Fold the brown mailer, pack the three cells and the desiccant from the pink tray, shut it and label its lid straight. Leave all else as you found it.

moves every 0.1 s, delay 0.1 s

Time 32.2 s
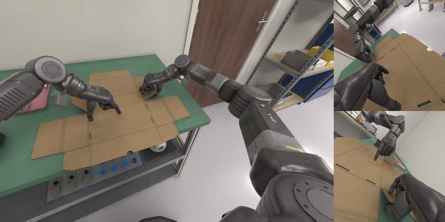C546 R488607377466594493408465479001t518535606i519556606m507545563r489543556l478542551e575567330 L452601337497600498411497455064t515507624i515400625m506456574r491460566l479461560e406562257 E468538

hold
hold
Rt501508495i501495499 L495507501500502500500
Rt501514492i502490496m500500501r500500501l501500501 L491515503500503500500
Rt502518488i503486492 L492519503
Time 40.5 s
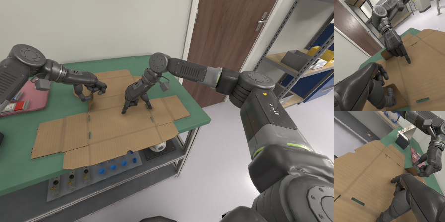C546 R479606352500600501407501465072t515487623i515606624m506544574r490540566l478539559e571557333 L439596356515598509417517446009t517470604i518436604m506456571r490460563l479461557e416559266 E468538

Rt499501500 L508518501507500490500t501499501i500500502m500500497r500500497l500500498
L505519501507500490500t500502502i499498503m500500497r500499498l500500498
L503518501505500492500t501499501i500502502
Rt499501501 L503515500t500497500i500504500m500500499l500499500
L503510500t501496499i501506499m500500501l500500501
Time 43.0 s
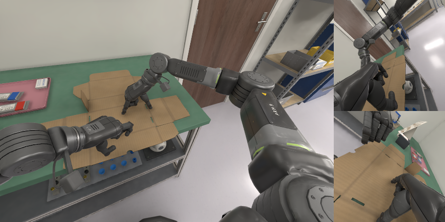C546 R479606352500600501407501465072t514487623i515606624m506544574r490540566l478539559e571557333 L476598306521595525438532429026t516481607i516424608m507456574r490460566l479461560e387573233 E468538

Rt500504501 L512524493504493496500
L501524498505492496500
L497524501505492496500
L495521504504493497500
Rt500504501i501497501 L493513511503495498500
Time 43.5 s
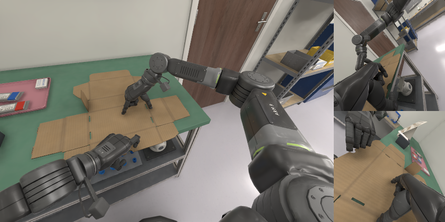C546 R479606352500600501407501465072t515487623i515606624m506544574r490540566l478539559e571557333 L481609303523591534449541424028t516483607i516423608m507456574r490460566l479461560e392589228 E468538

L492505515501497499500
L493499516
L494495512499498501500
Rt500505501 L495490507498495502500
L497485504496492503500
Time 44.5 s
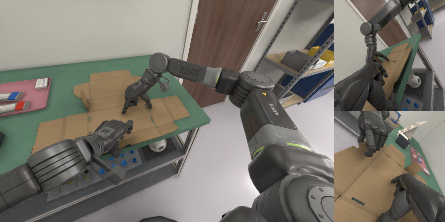C546 R479606353501600501406501465071t515489623i515606624m506544574r490540566l478539559e571557333 L476603312511595529467531411030t517484608i516423608m507456574r490460566l479461560e396587238 E468538

Ri502496501 L485481526487480503500
L483486529486479502500t497497498
Rt501503501 L482493529487479502500t498498499i500501499
L482499529487479500500t499496499i500505498m500500499r500500499l500500499
L483505524490481500500t500492498i501509497m500500497r500500497l500500497
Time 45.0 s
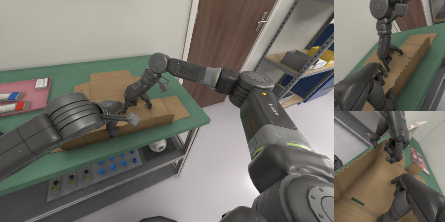C546 R479606353500600502406501465070t515489622i515605624m506544574r490540566l478539559e571557333 L469596323501599510498510401027t517482606i516424608m507456574r490460566l479461560e405577253 E468538

Ri503498501 L484508520495483500500t500485497i502513496
Rt501504501 L487510514500487501500i502511497m500500497r500500497l501500497
Rt501503501 L491510510503493501500t500485496i501509497m500500497r500500497l501499497e500502500
L494510507t500492498i500503500m500500497
L495507505502500500500t501491498i500504500m500500497r500500497l500500498
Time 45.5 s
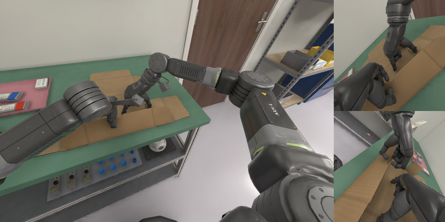C546 R479606352500600502406501465070t515489623i515605624m506544574r490540566l478539559e571557333 L463599331499600504523504403006t517469604i519440603m507456569r491460561l479460555e410575258 E468538

Ri502498501 L497505503501500500500t501496500i500502502m500500497r499499498l500499498
L497504501t501498501i500500502
L498504501t500501502i499497503m500500501r499499500l500499500
Ri503498501 L498504501500500500500r500499501l500500502
Lm500500502
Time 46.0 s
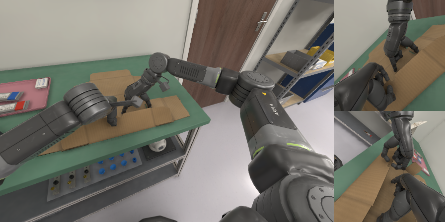C546 R479606353500600502406501465070t515490623i515606624m506544574r490540566l478539559e571557333 L462600332499600505523505403004t518467604i518439606m507456567r490459559l479459553e409576257 E468538

Lt499503503i499498501m500500506r500501504l500501503
Rt501502500 Lt500504503i500498501r500501503l500501503
Lm500500505l500500503
Lt499504503r500500502l500500502
Lt499503503r500500502
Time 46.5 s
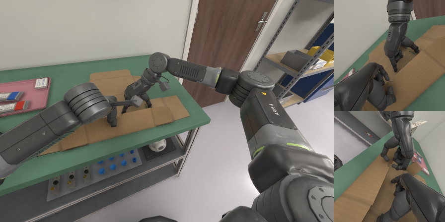C546 R479606353501600502406501465070t515490623i515606624m506544574r490540566l478539559e571557333 L462600332499600506523506403009t518470605i518436608m507456573r490460563l478460558e409576257 E468538

Ri502497501 Lt499502503r500500502
Lr500500502l501501501
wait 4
Lt500500503
hold
hold
Lt500500502
hold
hold
Lt500500501
hold
hold
hold
Ri502499500
Ri502499500
Ri502500500
hold
Ri502501500
Ri502501499 Lt500499501
Ri502501499
hold
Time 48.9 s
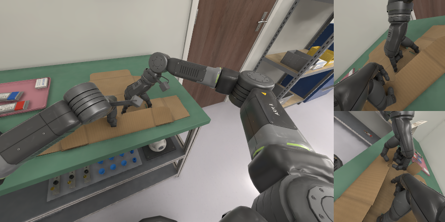C546 R479606353501600502406502465070t515490623i515606623m506544574r490540566l478539559e571557333 L462599332499600505523506403009t517470607i518436608m507456574r490460566l479461559e409576257 E468538

Ri502501499
hold
Ri502502499
L499502498499501500500t499504501i499495500
L501496494497502499500t499508501i499493500
L504491489497506499500t499506501i499496500
Ri502503499 L510488482500514500500t499510502i499494500
L515490476505521501500t498511501i499493500
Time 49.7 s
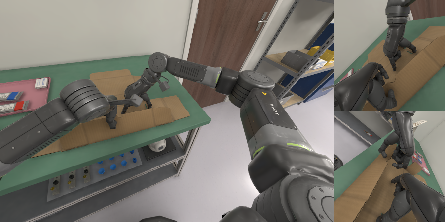C546 R479606352501600502406502465070t516490623i515606623m506544574r490540566l478539559e571557333 L463598330500600503520503402018t517477607i517430608m507456574r490460566l479461559e409575257 E468538

Ri502503498 L518496470510524500500
L513499468514523499500t500503498i500498499
L498497470515520498500t500502502i499495504
L481494474514517497500t500502504i499494505e464508451
L469494477512518496500t499507511i499489513e460502442
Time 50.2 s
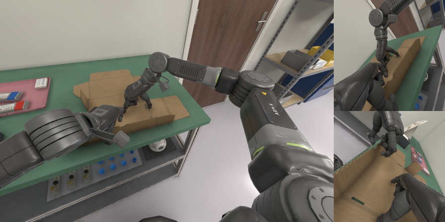C546 R479606352501600502406502465070t516490623i515607623m506544574r490540566l478539559e571557333 L468595317504598521482522404033t516487609i516421610m507456574r490460566l479461559e399579246 E468538

Ri502503498 L463495478510519496500t500503505i500496504
L460497478508521496500t500505508i500494509
Ri502504498 L458498482507520497500t500502504i500498504
L457503488505517497500t500506507i500492507
L460504497503512498500t498511504i500490503
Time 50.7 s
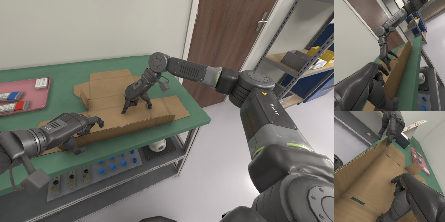C546 R479606353501600502406502465070t516490623i515607623m506544574r490540566l478539559e571557333 L453593308516593532457536417045t515494620i515411622m507456574r490460566l479461559e383578217 E468538

Ri502504498 L470499509502507498500t497515502i500489501
Ri502504498 L480494519501506499500t501512500i500489498
Ri502504498 L490491524500510500500t502508499
L496492525499514501500
L502494525500517501500t500502499
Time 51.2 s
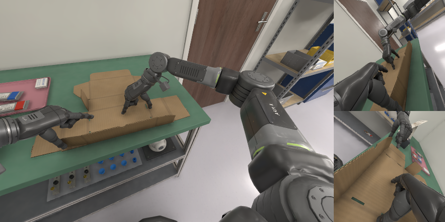C546 R480606353501600502406502465070t515490623i515607623m506544574r490540566l478539559e571557333 L440592312524592532445540426070t515511623i515395624m507456574r490460566l479461559e380574212 E468538

L507496526500517500500
Ri502505498 L513500525500518500500
L517503523500517500500t498498500
L521506519501518500500t498497501
L524507514501517500500e520502532
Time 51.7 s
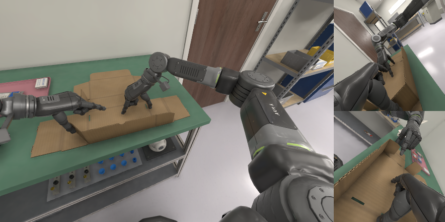C546 R480606353501600502406502465070t516490623i515607623m506544574r490540566l478539559e571557333 L445591324532592522425539447073t516514622i515394623m507456574r490460566l479461559e387576230 E468538

L527507508501517500500e519501528
L528507502500517500500t500497501
L527508497500516500500
L525507495500513500500t501497500
Ri501504498 L522506493500507500500t501497500
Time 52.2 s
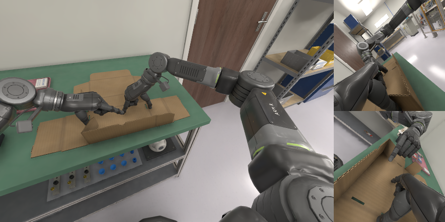C546 R479606353501600502406502465070t516490623i515608623m506544574r490540566l478539559e571557333 L458595327537592513413540470073t514513623i515394623m507456574r490460566l479461559e397578244 E468538

Rt500502500 L519504492
L515502491t501497501
L511501492t502497501
L506500494t502496501
Ri502503498 L501500498500500500500
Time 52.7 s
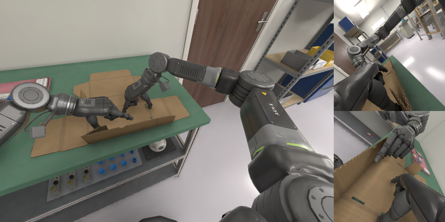C546 R479606352501600502406502465070t515490622i515608623m506544574r490540566l478539559e571557333 L466597323538592511412539473070t515510623i515394623m507456574r490460566l479461559e398580245 E468538

L494499506500499501500t501499500
L487498513499498503500
L482495518499499504500
L474494521499498503500t500495502i500505502e504484512
L463495525500496500500e503486510
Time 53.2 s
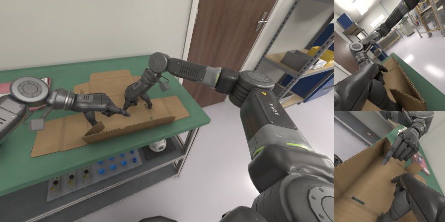C546 R479606353501600502406502465070t516490622i515608623m506544574r490540566l478539559e571557333 L461596328534593511411536472068t516508623i515394623m507456574r490460566l479461559e399578247 E468538

L451497522500494500500t499492502i500510502
L444501507499495503500t499495500i500505500
L442504490498496507500t499493500i500507500
Ri501503498 L441507479497497509500t500495498i500508496
L442507476496497509500e479491477
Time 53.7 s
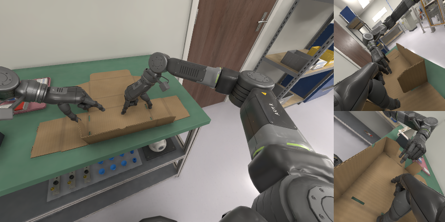C546 R479606352501600502406502465070t516490622i515608623m506544574r490540566l478539559e571557333 L437597332528595511412531465052t515498625i515406625m507456574r490460566l479461559e397572247 E468538

L443507476496497509500t500495493i500507493e480489478
L445508477496497509500t500493488i500508487
L449512479496498509500t500490484i501511486
L457514482496499509500t500495491i501504493
L468515486497499507500t501495494i501503497
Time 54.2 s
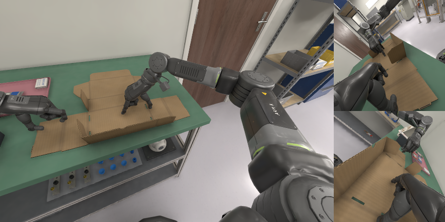C546 R480606352501600502406502465070t515490622i515608623m506544574r490540566l478539559e571557333 L410601321514599506410515459032t516486610i516422609m507456574r490460566l479461559e389569237 E468538

Rt500502501 L480513491498499505500t500496499i500502499r500500499
L491508496499500503500t500499498i500499498r500500501
Lt500496498i500503498r500500499
Ri502504498 Lt501491497i501509497m500500498r500499498l500499498
Lt501500500i500501501m500500501r500499500l500500501
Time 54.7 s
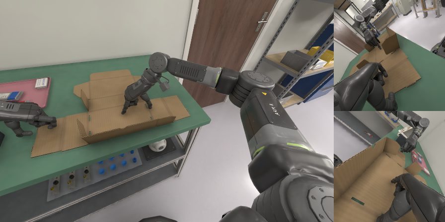C546 R479606352501600502406502465070t515490623i515607623m506544574r490540566l478539559e571557333 L403606318507600504409508458026t516481606i516424607m507456574r490460566l479461559e387569234 E468538

Ri502504498 Lr500500501l500500501
Ri502504498 Lt500505501i499495501
Ri502504498 Li500498500
L500499501
hold
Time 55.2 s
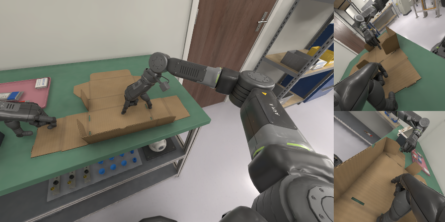C546 R479606352501600502406502465070t515490623i515607623m506544574r490540566l478539559e571557333 L403606318507600504409508458027t517482606i516424607m507456575r490460566l479461560e387569235 E468538

hold
hold
Ri502505498
hold
hold
Ri502504498
Ri502504498
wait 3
Rt500503500
hold
Rt500503501
hold
hold
